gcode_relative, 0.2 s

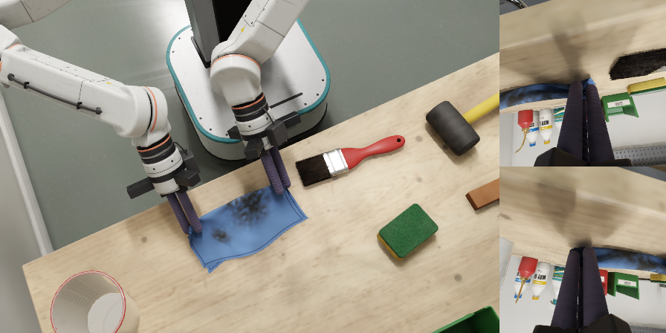R 657 -368 929, 71 1 -71, -61 50 -61, 9. L 656 -185 929, 71 1 -71, -2 100 0, 9. Camera 980 -335 1958, -35 10 -93, 42 91 -5

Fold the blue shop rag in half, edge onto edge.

T1 G91 G1 X-1.1 Y-3.8 Z3.5 A0.0 B0.0 C0.0 S37.8
T2 G91 G1 X-1.6 Y3.7 Z3.7 A0.0 B0.1 C0.0 S37.7
